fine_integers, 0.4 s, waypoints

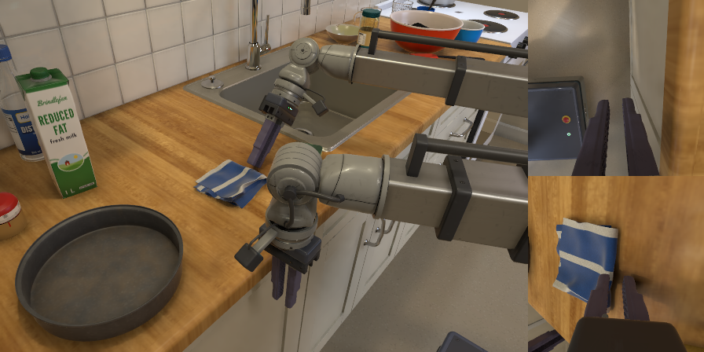R 734 217 932, 0 64 -77, 2 -77 -64, 14. L 501 409 878, 0 0 -100, 100 4 0, 14. Camera 282 734 1398, 51 -62 -59, -76 -65 3
73365,21707,93219,-24516,-224,-74,1403,50146,40896,87767,21706,22648,-8,1350

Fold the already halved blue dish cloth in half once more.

73331,21596,101331,-24485,-222,-58,1403,50180,40967,95792,21706,22649,3,1350
